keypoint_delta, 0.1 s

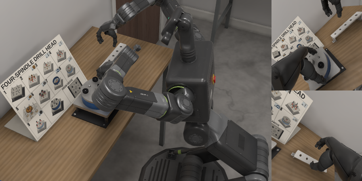R -142 1209 1633, 0 100 -1, -88 0 47, 59, tips 15 10 124, 24 84 125, 6 84 125, -10 40 66, -22 39 60. L -115 1242 1388, 0 100 0, 83 0 -55, 96, tips 15 10 124, 24 -104 125, 6 -106 125, -10 -40 66, -21 -39 59. Camera 1391, 0 68 73, 100 0 0

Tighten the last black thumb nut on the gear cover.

R500500500504500498496500502t500499500i500500500m500499500r500500500l500500500 L501502501483500511516500489t500485501i500514501m500512500r500500500l500500500
